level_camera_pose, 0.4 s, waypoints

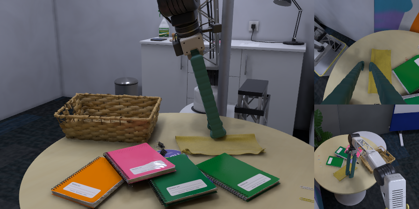R 180 370 925, 31 94 17, 3 17 -98, 26. Camera 1146, 0 31 95, 100 0 0
R545592481531594517503517402026

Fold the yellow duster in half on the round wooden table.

R546588481531593517503517402037
